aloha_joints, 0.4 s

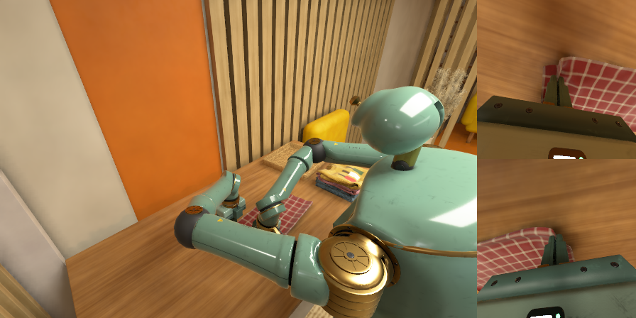R joints 99 -10 -104 91 -131 91 -106, 402 131 811, 16 5 -99, -7 100 4, 2. L joints 102 27 -105 87 -117 93 36, 543 142 811, -5 5 -100, 6 -100 -5, 2. Torso joints 228. Base. Camera 38 506 1477, 67 -55 -50, -66 -74 -6
[1.774, 0.475, -1.833, 1.525, -2.047, 1.627, 0.627, 0.02, 1.734, -0.180, -1.818, 1.594, -2.278, 1.584, -1.852, 0.02, 0.228, 0.000, 0.000, 0.000]

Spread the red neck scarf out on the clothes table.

[1.890, 0.337, -1.863, 1.453, -2.028, 1.786, 0.611, 0.00, 1.791, -0.003, -1.735, 1.800, -2.266, 1.552, -1.837, 0.01, 0.229, 0.000, 0.000, 0.000]
